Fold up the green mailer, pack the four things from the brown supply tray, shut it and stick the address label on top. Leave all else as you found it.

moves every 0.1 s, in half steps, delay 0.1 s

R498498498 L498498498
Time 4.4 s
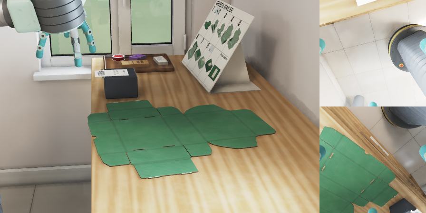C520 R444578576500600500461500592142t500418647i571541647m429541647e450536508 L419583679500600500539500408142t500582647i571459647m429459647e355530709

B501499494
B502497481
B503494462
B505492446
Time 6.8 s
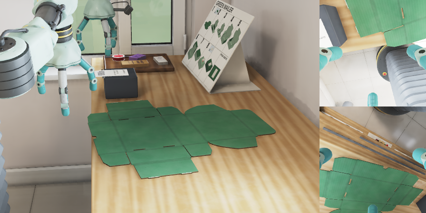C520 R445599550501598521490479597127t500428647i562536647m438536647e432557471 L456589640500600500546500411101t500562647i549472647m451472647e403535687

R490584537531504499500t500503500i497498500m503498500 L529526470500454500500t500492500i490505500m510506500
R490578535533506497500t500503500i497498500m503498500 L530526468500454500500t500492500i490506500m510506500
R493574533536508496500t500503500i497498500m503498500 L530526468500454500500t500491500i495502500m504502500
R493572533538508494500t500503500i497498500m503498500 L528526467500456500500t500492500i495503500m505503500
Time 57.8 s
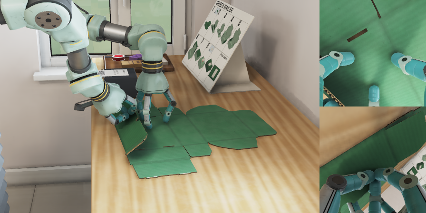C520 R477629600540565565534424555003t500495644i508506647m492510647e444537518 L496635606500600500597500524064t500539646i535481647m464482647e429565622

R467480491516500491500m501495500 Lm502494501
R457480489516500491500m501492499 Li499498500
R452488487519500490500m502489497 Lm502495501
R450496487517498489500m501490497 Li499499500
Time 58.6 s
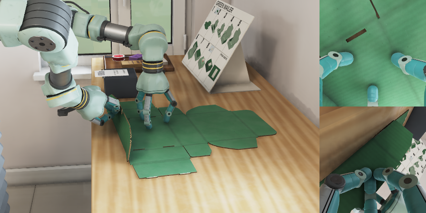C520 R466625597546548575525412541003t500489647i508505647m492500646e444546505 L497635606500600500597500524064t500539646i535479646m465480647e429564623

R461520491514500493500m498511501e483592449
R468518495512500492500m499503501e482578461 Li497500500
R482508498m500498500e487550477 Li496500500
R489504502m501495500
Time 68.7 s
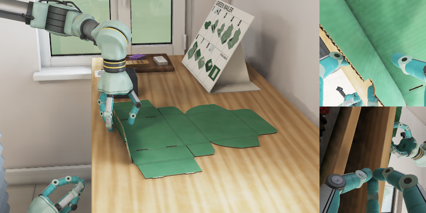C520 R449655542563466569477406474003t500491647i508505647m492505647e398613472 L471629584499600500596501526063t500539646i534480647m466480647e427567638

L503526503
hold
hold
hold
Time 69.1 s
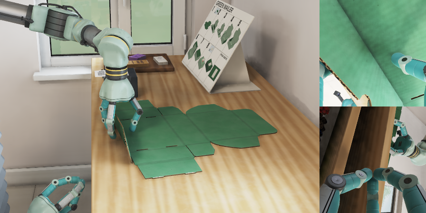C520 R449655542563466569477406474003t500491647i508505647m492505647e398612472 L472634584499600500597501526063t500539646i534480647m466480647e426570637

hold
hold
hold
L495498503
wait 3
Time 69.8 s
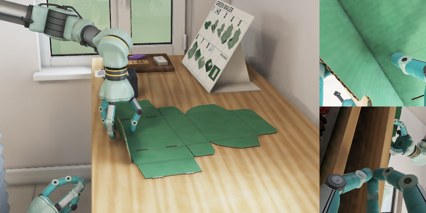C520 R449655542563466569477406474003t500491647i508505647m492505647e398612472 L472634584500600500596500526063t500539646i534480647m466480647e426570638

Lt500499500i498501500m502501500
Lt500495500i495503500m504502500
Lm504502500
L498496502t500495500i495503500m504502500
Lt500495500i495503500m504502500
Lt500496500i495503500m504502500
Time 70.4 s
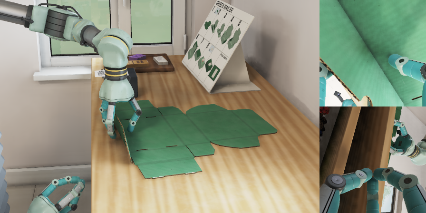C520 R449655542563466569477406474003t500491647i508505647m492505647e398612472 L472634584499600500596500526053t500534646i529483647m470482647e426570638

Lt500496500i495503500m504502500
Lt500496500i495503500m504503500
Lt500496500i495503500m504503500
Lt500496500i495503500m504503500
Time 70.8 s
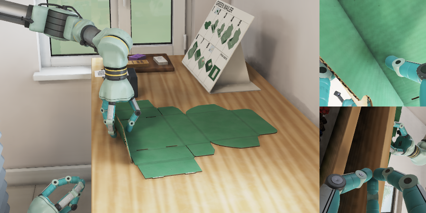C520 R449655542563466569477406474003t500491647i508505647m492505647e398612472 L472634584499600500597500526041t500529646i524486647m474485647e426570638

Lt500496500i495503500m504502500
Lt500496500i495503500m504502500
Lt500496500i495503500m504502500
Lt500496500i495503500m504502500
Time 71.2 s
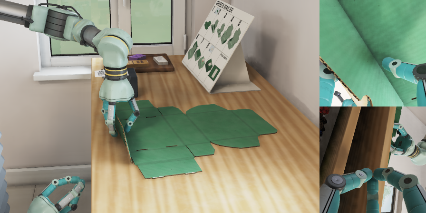C520 R449655542563466569477406474003t500491647i508505647m492505647e398612472 L472634584499600500596500526030t500524646i518490647m479488647e426570638

Lt500496500i495503500m504502500
Lt500496500i495503500m504502500
Lt500496500i495503500m504502500
Lt500496500i495503500m504503500
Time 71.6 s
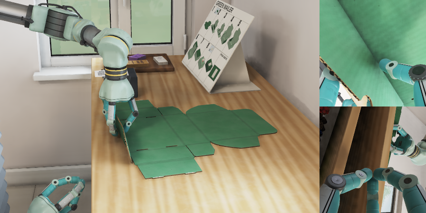C520 R449655542563466569477406474003t500491647i508505647m492505647e398612472 L472634584499600500596500526019t500519646i512493647m483490647e426570638

Lt500496500i495503499m504503500
Lt500496500i495503499m505503500
Lt500496501i495503500m505502500
Lt500495500m505502500
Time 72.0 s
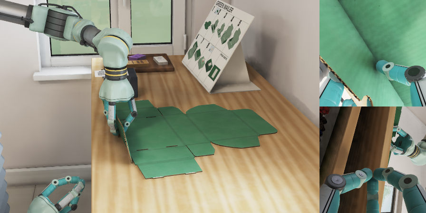C520 R449655542563466569477406474003t500491647i508505647m492505647e398612472 L472634584499600500596500526008t500514646i507496647m488493647e426570638

Lt500501500m505503500
Lm505503500
Lt500497499i496503498m503502499
Lt500490496i489507493m509505494
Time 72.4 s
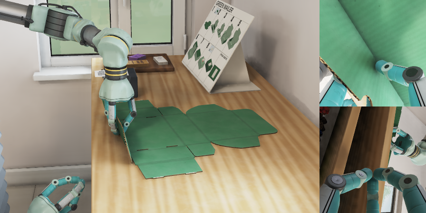C520 R449655542563466569477406474003t500491647i508505647m492505647e398612472 L472634584500600500596500526004t500514647i505497648m492496648e426570638

Lt500484493i482510487m515508488
Lt500482491i478512484m519510486
hold
hold
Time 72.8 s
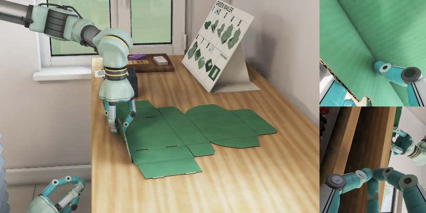C520 R449655542563466569477406474003t500491647i508505647m492505647e398612472 L472634584500600500596500526000t500511647i504497647m493496646e426570638

Lt500501500i504498500m496498500
hold
Lt500499500i504498500m496498500
Lt500499500i505499500m496498500
Li505499500m496498500
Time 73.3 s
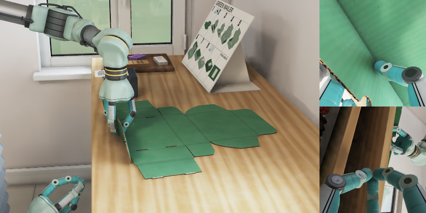C520 R449655542563466569477406474003t500491647i508505647m492505647e398612472 L472634584500600500597500526006t500512647i507494647m490494646e426570638

Li505500500m496498500
Li505499500m496498500
Li505498499m496498499
Li504497499m496498499
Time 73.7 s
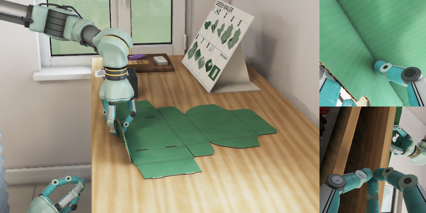C520 R449655542563466569477406474003t500491647i508505647m492505647e398612472 L472634584500600500596500526012t500512647i512493647m486492646e426570638

Li505496500m495497499
Li506495502m494497501
Li507495502m493496501
Li507495501m493496501
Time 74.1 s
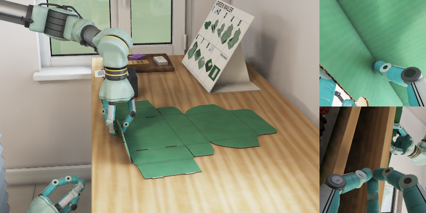C520 R449655542563466569477406474003t500491647i508505647m492505647e398612472 L472634584500600500596500526020t500511647i518489647m481489645e426570638

Li507496501m493496501
Lt500484491i507496501m493496501
Li507496501m493496501
Lt500484490i507496500m494496500
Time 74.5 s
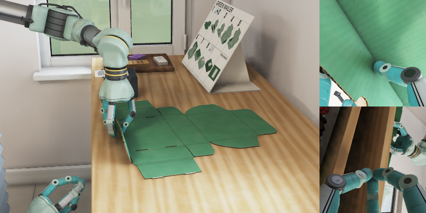C520 R449655542563466569477406474003t500491647i508505647m492505647e398612472 L472634584499600500596500526031t500508646i526484649m472484647e426570638

Lt500485489i507497500m494497500
Lt500486488i507497500m495497499
Lt500487488i507498500m494499499
Lt500487487m493501499
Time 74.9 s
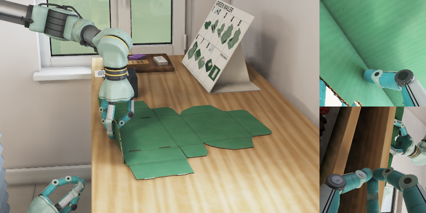C520 R449655542563466569477406474003t500491647i508505647m492505647e398612472 L472634584500600500597500526042t500493637i533478649m466478647e426570638

Lt500489491i503504499m493504499
Lt500491493i498508500m496506500
hold
hold
L498498502500502500500
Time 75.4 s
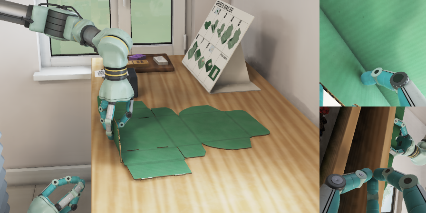C520 R449655542563466569477406474003t500491647i508505647m492505647e398612472 L472634584500600501596500526051t500489634i536476649m462475646e426570638

L495498503500504500500
L493498505500510500500
L489498506498514500500t500502500i496505500m504507501
L486498509498520500500t500504501m503508501
L483498511498522500500t500504501m502509501
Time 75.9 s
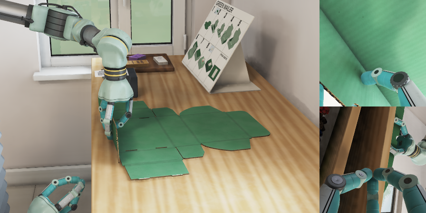C520 R449655542563466569477406474003t500491647i508505647m492505647e398612472 L471634585500600501597500522049t500490635i536476649m462476646e426570638

L481496510500526500500t500499499m504510500
L481496510500526500500t500494495m505507498
L481496512500528500500t500489492i497504500m505502499
L481498512500528500500
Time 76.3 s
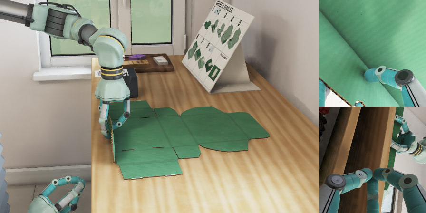C520 R449655542563466569477406474003t500491647i508505647m492505647e398612472 L469634586500600500600500509041t500495637i534478649m464484648e426569642

L481498512500530500500t500491493m500495499
L481498512500530500500i497506500m499494499
L483498511500530500500m498494498
L483498511500530500500t500494495m499498499
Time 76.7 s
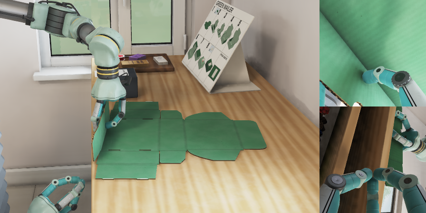C520 R449655542563466569477406474003t500491647i508505647m492505647e398612472 L466634588500600500600500492045t500492635i534477650m464477647e425569645

L485498513500528502500m499503499
L485496513500528502500m500509500
L485496511500528502500
L488496510500530500500
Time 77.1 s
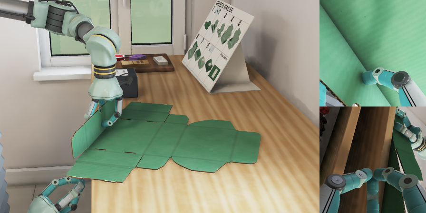C520 R449655542563466569477406474003t500491647i508505647m492505647e398612472 L464634590500600501597500476046t500491634i533477650m463476646e425567648

L488496510500530500500m502504501
L490494510498528500500i497505500m502505502
L488496510498528500500m502506502
L488496510500528500500m502508501
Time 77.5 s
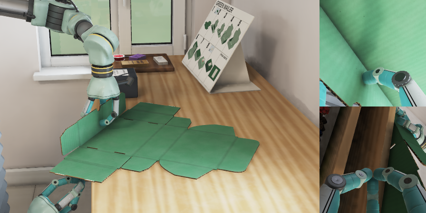C520 R449655542563466569477406474003t500491647i508505647m492505647e398612472 L462634591500600501592500460045t500491635i533477650m463477647e424566650

L488498510500530500500m502509499
L490498510500530500500m501508498
L490498510500528500500e498502508
L490498508500528500500
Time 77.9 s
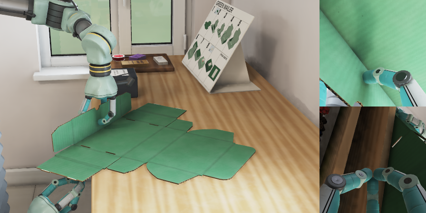C520 R449655542563466569477406474003t500491647i508505647m492505647e398612472 L460634592500600500584500446043t500492635i533477650m464480648e424565652

L490498508500528500500
L490498506500530500500
L490498506500530500500
L492498507500528500500
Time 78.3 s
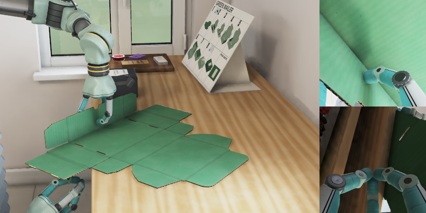C520 R449655542563466569477406474003t500491647i508505647m492505647e398613471 L459634594500600500574500433043t500493636i532476650m463481647e423565654

L492496507500528502500
L494496507500528502500
L495496505500530502500
L495498505500530500500
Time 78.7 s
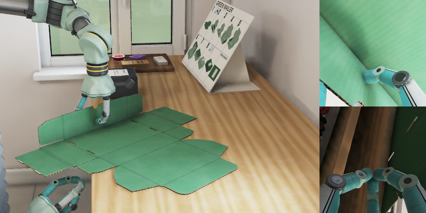C520 R449655542563466569477406474003t500491647i508505647m492505647e398613471 L458634594500600500562500422043t500493636i532476650m463481647e423563655

L495498505500528500500
L495498505500526500500
L495498505500522500500
L495498503500520500500
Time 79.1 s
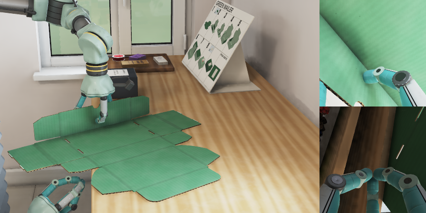C520 R449655542563466569477406474003t500491647i508505647m492505647e398613471 L458634595500600500549500413043t500492636i532476650m463481647e423562655

L495498503500514500500
L497496503500510500500
L498496502500506500500
hold
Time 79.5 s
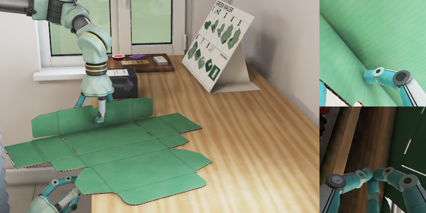C520 R449655542563466569477406474003t500491647i508505647m492505647e398613471 L457634596500600500540500408043t500492635i532476650m463481647e423561656

hold
L498498502
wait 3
L496498501500504500500
L496498501500506500500
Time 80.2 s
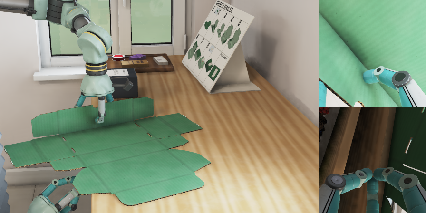C520 R449655542563466569477406474003t500491647i508505647m492505647e398613471 L458634596500600500539500408043t500493636i532476650m463481647e423561656

L496498501500508500500
L498498502500510500500
L498496500500512500500
L500496502500512502500
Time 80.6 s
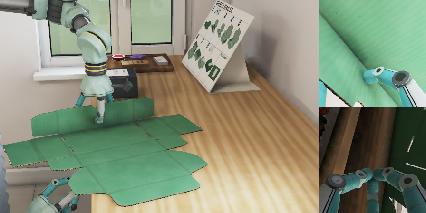C520 R449655542563466569477406474003t500491647i508505647m492505647e398613471 L457634596500600501536500407043t500492636i532476650m463481647e423561656

L500496502500512502500
hold
L500498502500506500500
hold
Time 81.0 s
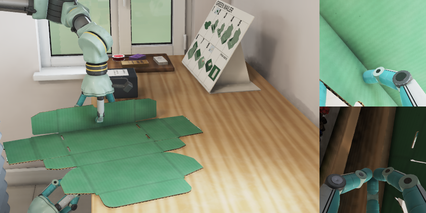C520 R449655542563466569477406474003t500491647i508505647m492505647e398613471 L458634596500600500529501404043t500492636i532476650m463481647e424560656

hold
L498498500500502500500
hold
hold
L498496502
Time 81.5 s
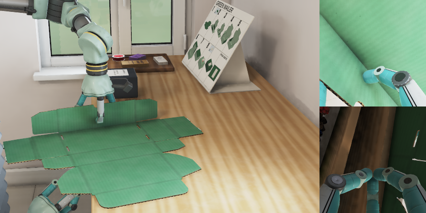C520 R449655542563466569477406474003t500491647i508505647m492505647e398613471 L458634596500600500528501404043t500493636i532476650m463481647e424560655

Lt500515510m502497499
Lt500510506m502496499
Lt500510506m503494499
Lt500514505m500499500
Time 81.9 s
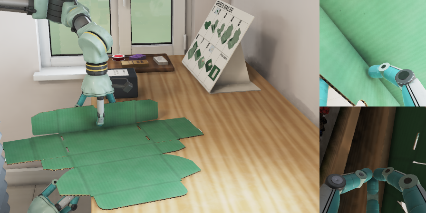C520 R449655542563466569477406474003t500491647i508505647m492505647e398613471 L458634596500600500528501404037t500502642i531481650m465478646e424560655

Lt500515506m499502500
Lt500514505
Lt500514504
Lt500514504
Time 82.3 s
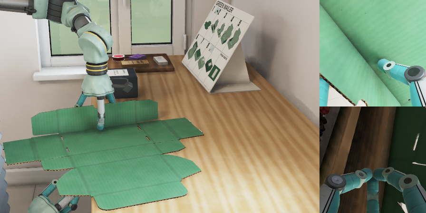C520 R449655542563466569477406474003t500491647i508505647m492505647e398613471 L458634596500600500528501404047t500518649i530481650m465479646e424560655

Lt500514503
Lt500514502
Lt500515501
Lt500515501
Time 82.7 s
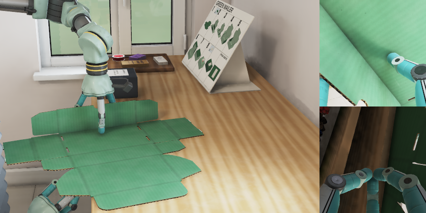C520 R449655542563466569477406474003t500491647i508505647m492505647e398613471 L458634596500600500528501404059t500536652i530481650m465479646e424560655

Lt500515500
Lt500515499
Lt500515499
L498500502500498500500t500515498
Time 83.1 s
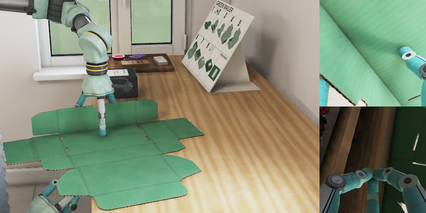C520 R449655542563466569477406474003t500491647i508505647m492505647e398613471 L458634596500600500528501404072t500555652i530481650m465479646e424560655

L498500500502498500500t500515497
L496502499504496501500t500515496
L496502499506494501500t500511497
L496504499508492502500t500507498
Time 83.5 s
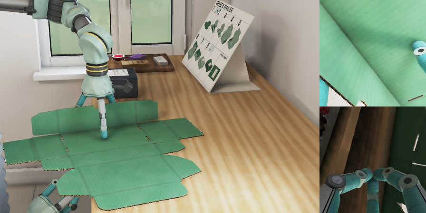C520 R449655542563466569477406474003t500491647i508505647m492505647e398613471 L458634596499600502529502404085t500574649i530482650m465479646e424560655

L498504500508492502500t500505499
L498504500508494502500t500504499
L498504500t500505499
Lt500506498
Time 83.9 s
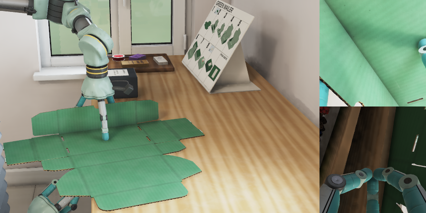C520 R449655542563466569477406474003t500491647i508505647m492505647e398613471 L458635595498600506533506406089t500581647i530482650m465479646e425560652

Lt500507497
Lt500510495
Lt500510495
hold
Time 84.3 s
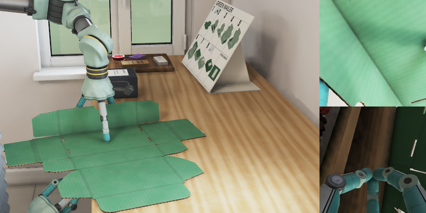C520 R449655542563466569477406474003t500491647i508505647m492505647e398613471 L458636595498600506533506406095t500591643i530482650m465479646e425560652

Lt500504498
Lt500503498
R500496500498502500500 Lt500501500
R503492497 Lt500499501
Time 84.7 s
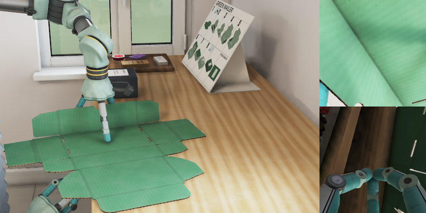C520 R449655542563466569477406474003t500491647i508505647m492505647e398613471 L458636595498600507533507406100t500597640i530482650m465479646e425560651

R506484491497504497500
R509478486495506495500 Lt500498501
R512472482493506492500 Lt500498501
R512470482493506492500 Lt500499500
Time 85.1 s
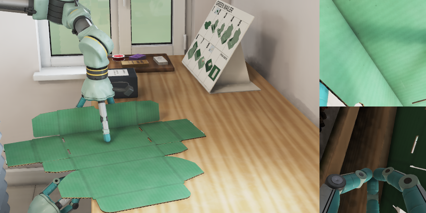C520 R451653540565466568475406477003t500491647i508505647m492505647e398611469 L458636595498600507533507406099t500596641i531482650m465479646e425560651

R512468482495506493500 Lt500501500
R511468486495506495500 Lt500497502
R509466488e511476480 Lt500497502
R505464489497502497500e511472478 Lt500501500
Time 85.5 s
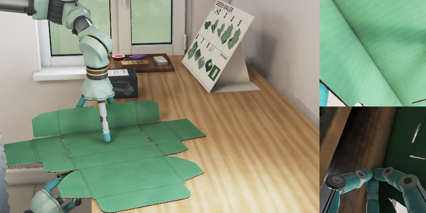C520 R453648537566466567471406481003t500491647i508505647m492505647e398608465 L458636595498600507533507406098t500595642i531482650m465479646e425560651

R502464490493500496500 Lt500503498
R501462494484500497500 Lt500504497
R500462498477500495500 Lt500504497
R500462500473498494500m500502499 Lt500503498
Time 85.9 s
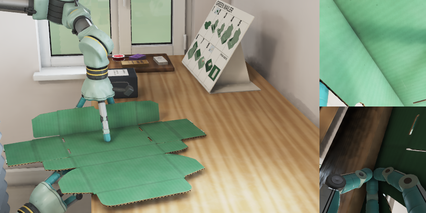C520 R454642535566469569469406486003t500491647i508505647m491504647e399603461 L458636595498600507533507406100t500598639i530482650m465479646e425560651

R500464502469498491500m500503499 Lt500497502
R501468504467498491500m500505500
R503472507467498491500m500506501 Lt500495503
R504474509467496493500m500507502
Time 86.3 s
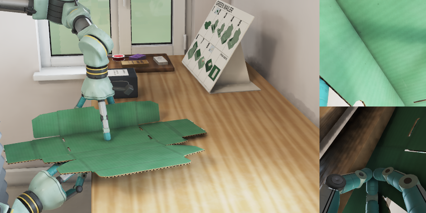C520 R454638535564478574465406503003t500491647i508505647m492504645e400595454 L458635595498600505533506406101t500599639i530482650m465479646e425560652

R506474510467496493500m499507503
R506474511465496492500m499507503
R506478510469496493500m499506503e510458482
R504482509475498494500m498504502 L496506501505500503500
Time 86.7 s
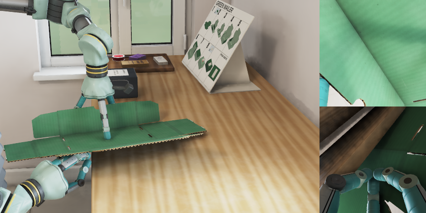C520 R455634536562490578461410519004t500491647i508505647m492506647e400588449 L458635595499600504533504406100t500598639i530482650m465479646e425560653

R503486507482498496500m499502501
Rm498501500
R501494506m498500499
Rm498502498
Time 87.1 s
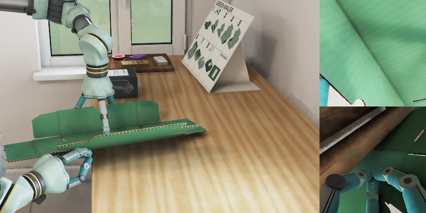C520 R455633537561496579459413527003t500491647i508505647m492504647e401583447 L458635595498600504534504406100t500598639i530482650m465479646e425560653

Rm498503498
R500496502498500500500m498505499
R500496502m497507502
Rm497508504
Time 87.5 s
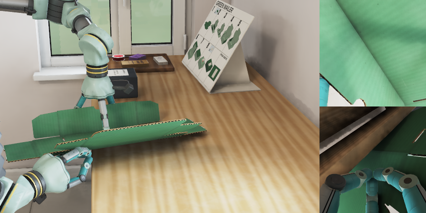C520 R456633537561496579459413528003t500491647i508505647m492504644e401583447 L458635595498600504534504406101t500599639i530482650m465479646e425560653

Rm500507504
R501494504495498497500m502506503
R502492509491498494500m503504503
R503488513482494490500m501504503 L498506502
